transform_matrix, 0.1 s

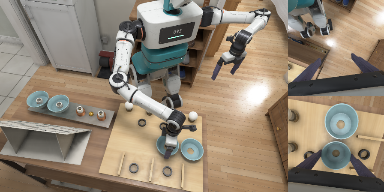R 578 -218 37, 0 0 -100, 85 -53 0, 115. L 345 250 162, 0 0 -100, 0 100 0, 128. Base. Camera 865 -495 935, -55 25 -79, 37 93 3
right matrix: 0.526 0.850 0.000 0.578 0.850 -0.526 -0.002 -0.218 -0.002 0.001 -1.000 0.037; gripper: 0.115
left matrix: -1.000 -0.001 0.000 0.345 -0.001 1.000 -0.001 0.250 0.000 -0.001 -1.000 0.162; gripper: 0.128
base: 0.000 0.000 0.000

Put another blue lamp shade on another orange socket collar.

right matrix: 0.528 0.849 0.002 0.571 0.849 -0.528 -0.003 -0.227 -0.002 0.004 -1.000 0.054; gripper: 0.105
